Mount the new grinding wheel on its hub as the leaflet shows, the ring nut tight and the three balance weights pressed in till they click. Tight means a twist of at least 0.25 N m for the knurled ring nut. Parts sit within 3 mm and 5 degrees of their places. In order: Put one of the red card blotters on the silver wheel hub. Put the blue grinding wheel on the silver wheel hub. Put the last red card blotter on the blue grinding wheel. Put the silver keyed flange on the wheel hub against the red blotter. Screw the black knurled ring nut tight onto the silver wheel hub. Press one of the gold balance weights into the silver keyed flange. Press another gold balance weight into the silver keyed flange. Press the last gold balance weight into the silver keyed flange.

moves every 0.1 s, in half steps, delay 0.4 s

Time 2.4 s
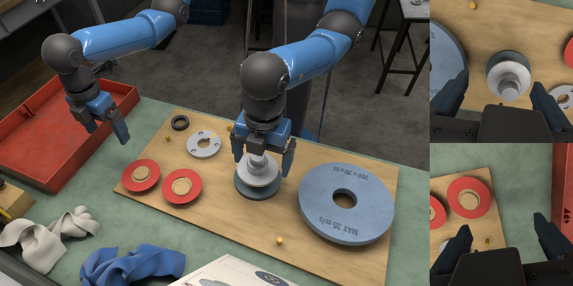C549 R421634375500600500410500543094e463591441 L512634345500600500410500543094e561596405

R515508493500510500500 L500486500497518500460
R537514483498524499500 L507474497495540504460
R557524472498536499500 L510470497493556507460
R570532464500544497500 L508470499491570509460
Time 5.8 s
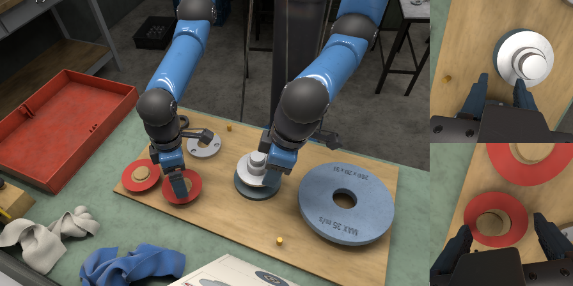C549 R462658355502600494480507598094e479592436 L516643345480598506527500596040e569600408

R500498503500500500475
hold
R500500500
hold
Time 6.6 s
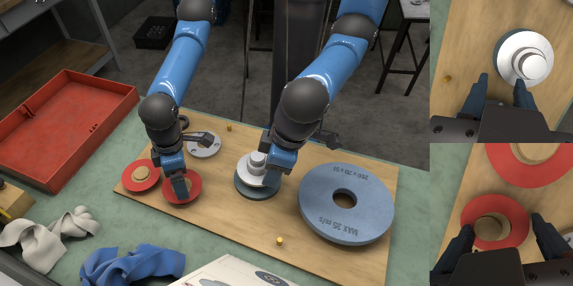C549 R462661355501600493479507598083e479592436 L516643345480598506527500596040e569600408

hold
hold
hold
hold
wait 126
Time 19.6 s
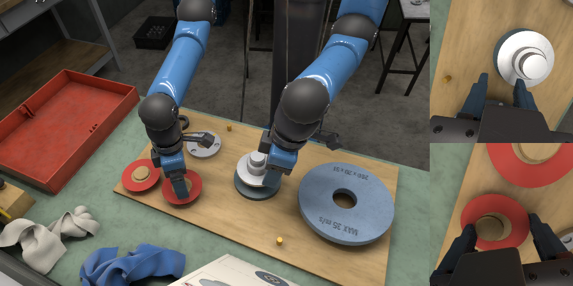C549 R462661355502600493479507598081e479592436 L516644345480598506527500596040e569600408

hold
hold
hold
hold
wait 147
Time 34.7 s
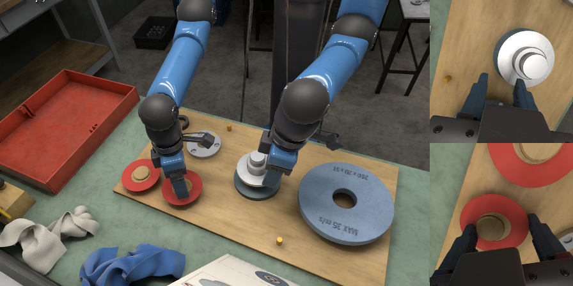C549 R462661354502600493479507597078e479592436 L516644345480598506527500596040e569600408

hold
hold
hold
hold
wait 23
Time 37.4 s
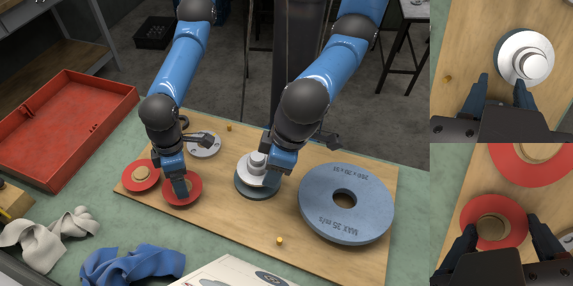C549 R462661354502600492479508597070e479592436 L516644345480598506527500596040e569600408

hold
R499502512504500501514 L500476503500500500532
R499498512 L499454504
R499484512 L490450503
R497472510503496500500 L479454502500502500500
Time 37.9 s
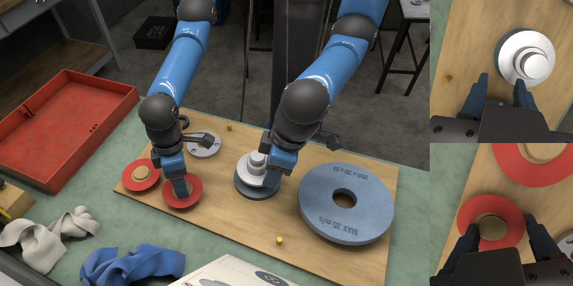C549 R462661354502600492479508597070e479592436 L516644345480598506527500596040e569600408

R494474501502472501503 L472460502
R490488497502444504500 L466470500500502500500
R488496496501428506500 L455482497500504503500
R487498498499422504500 L447494499500504503500
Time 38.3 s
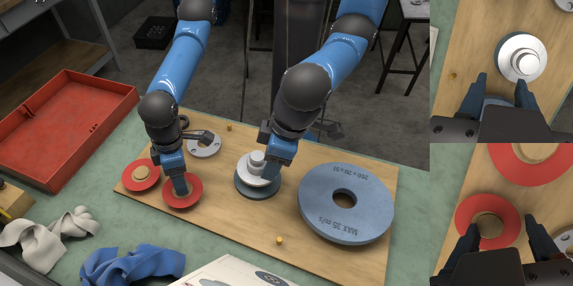C549 R462658355502600493479507597069e479592437 L515635345480598506527500596051e568599407

R486498499499422504500 L444504499502504501500
R486498499498422506500 L443514501502504501500
R486498499496420505500 L444522502499504502500
R488498499498420503500 L449526503499504502500
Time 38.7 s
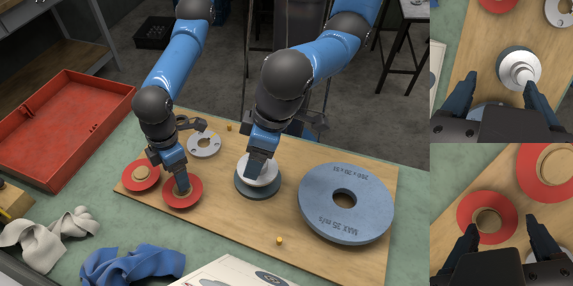C549 R460656355501600494439506579072e478592436 L506629345480598506529500596072e563596404

R490496497496420502500 L456534500
R488496496496420502500 L461542499500502503500
R487498498496422502500 L464546501500504503500
R488498499494422501500 L466546503
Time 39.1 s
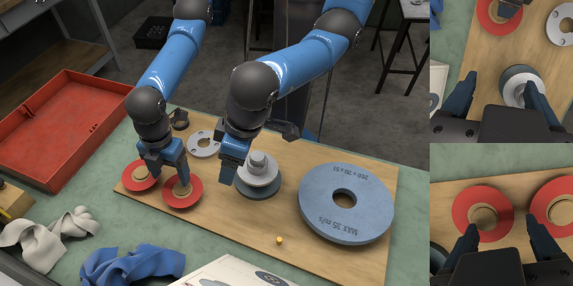C549 R457656355502600493404504529072e477591436 L494633345479598507532500595072e557592400

R489498502494420501500 L466544503499502502500
R489496502494420501500 L467540501499502502500
R489498502496422499500 L473536500
R490498500497426498500 L480528498499502502500
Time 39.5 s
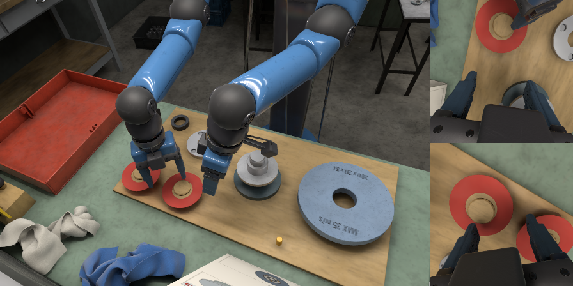C549 R454655354505600492405503468072e475590435 L485643345479597509534499594072e552589399

R490498500497440498500 L484522498
R493500503498458499500 L487516501
R497500500500478500500 L492508501
R500498500
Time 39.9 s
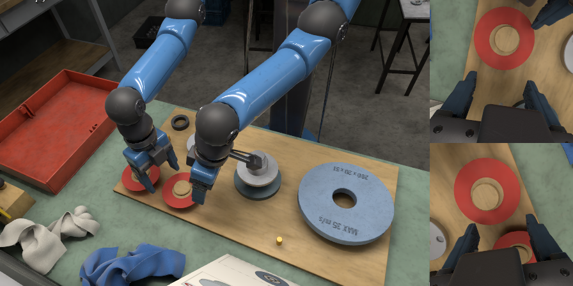C549 R452655354510599493440501420072e473589434 L478652345478597509536500593072e547586396

hold
hold
R500514503 L502516501
R500530503 L500530503
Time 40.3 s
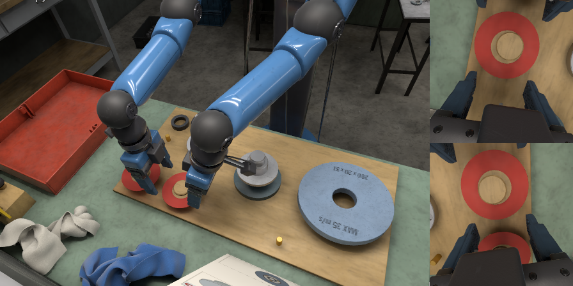C549 R450655354513599495464500407072e471587431 L476655344478597509536500593072e544583395

R500532503 L500532503
R502526501 L499526502
R508516499 L492516504
R515506496497500500500 L484506508
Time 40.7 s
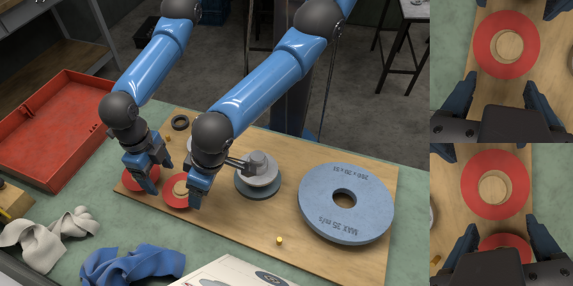C549 R451657354513599496464500407072e471587431 L476657345478597509536500593072e544583395

R511500498 L488500506
R510500500
R508500499
hold
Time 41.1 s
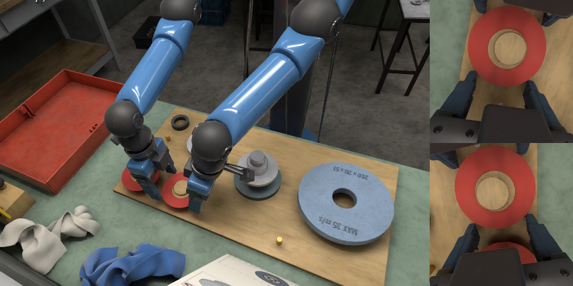C549 R452662354513599495464500407072e471586430 L474662345478597509536500593072e543581394

R508496499 L493496503
R508482499 L493482503
R510464500 L495464504
R522448501 L509448504
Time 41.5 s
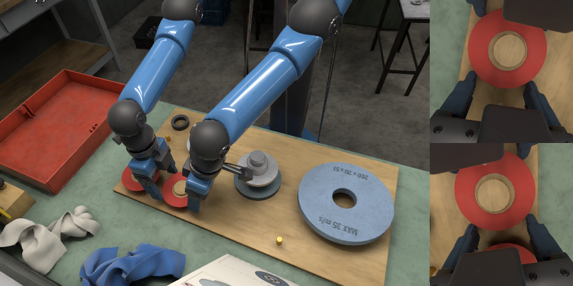C549 R452662354512599495463499407072e471587431 L474663346479597508536500593072e542580393

R538440503 L525438506
R558438505 L546434508500500500500
R573440505501500496500 L560436509
R578444505 L566440511501500498500
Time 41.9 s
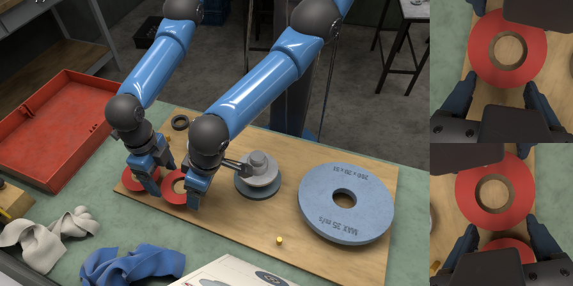C549 R452657354511599495463499407073e472588432 L475658346479597508536500593072e543582395

R584448504 L568444512
R587460506499500494500 L574458514500502497500
R592472510 L578472515
R596484510 L582488517501500498500
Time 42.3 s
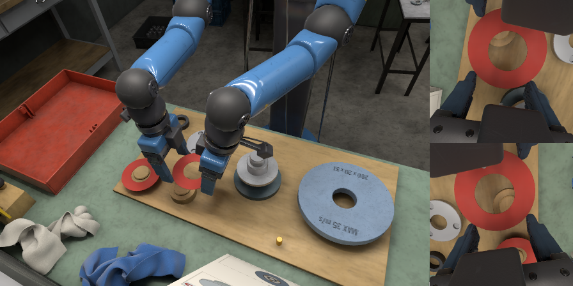C549 R464643356512599495463499407073e477591436 L486644347480598508536500593072e552590400

R599494510499498494500 L583498518501500498500
R590502508497498493500 L575502515500500497500
R577508506 L561506512
R549518504 L535518510
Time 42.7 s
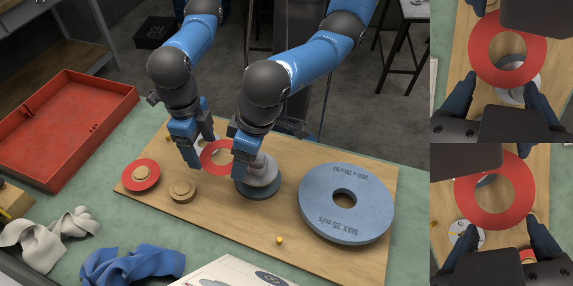C549 R482636358513599495463500407073e483594439 L504636349482598507536500593073e562596405

R524528500 L510528507
R511532498 L498532506
R507528497 L494528505
R507514497 L495516504
